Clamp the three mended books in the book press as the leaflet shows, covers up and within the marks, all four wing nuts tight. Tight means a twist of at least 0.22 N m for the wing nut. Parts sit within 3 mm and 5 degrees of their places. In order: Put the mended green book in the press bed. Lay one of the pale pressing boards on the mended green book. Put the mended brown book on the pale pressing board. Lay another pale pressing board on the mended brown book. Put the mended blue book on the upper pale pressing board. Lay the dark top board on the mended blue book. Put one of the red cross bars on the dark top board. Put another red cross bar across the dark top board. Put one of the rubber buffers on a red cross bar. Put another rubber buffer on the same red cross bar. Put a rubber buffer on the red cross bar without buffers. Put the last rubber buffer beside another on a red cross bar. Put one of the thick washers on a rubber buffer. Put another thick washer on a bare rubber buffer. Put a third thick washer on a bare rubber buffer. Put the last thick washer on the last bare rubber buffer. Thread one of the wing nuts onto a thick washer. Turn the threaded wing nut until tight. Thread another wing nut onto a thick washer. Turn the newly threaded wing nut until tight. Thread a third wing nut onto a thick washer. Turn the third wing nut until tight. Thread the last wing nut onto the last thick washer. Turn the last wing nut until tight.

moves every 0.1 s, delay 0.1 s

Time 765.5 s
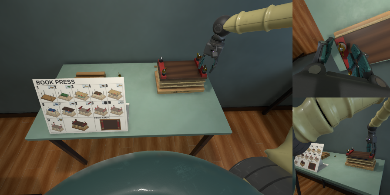C552 R586633414500600500411500547054e646522325 E486552

R499500500500469500500e505509500
R499500500500482500500
hold
R499499500500499500500
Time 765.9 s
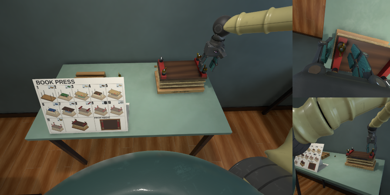C552 R587633415500600500400500498054e649526324 E486552

hold
R499499500500500500460
R499499499500500500460
R499499499500500500460
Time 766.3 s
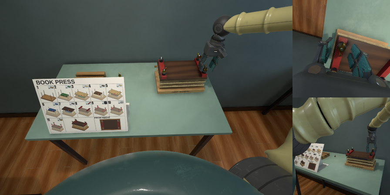C552 R587633415500600500400500497050e649526324 E486552

R500499500500500500460
R500500500500500500482
hold
R500500500500505499500
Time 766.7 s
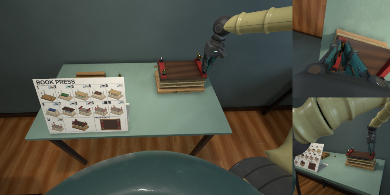C552 R587633415500600500400500497014e649526324 E486552

R500501500500513499500
R500501500500525500500
R500501500500540500500e494491501
R500501500500549500500e492488501
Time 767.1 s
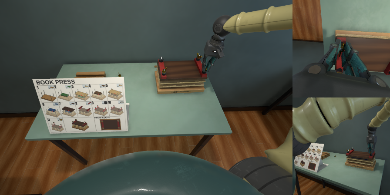C552 R587633415500600500403500525014e648524325 E486552

R500500500500551499500e490485502
R500500500500552499500e488483503
R500500500500553499500e485480503
R500500500500552499500e483479504
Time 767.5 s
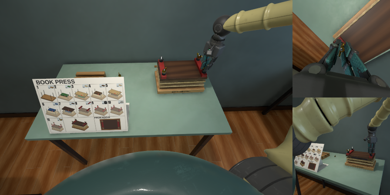C552 R586633415500600500450500586014e644518326 E486552

R500500500500552499500e482478504
R500500500500553499500e479477505
R500500500500552499500e477476505
R500500500500552499500e475476506
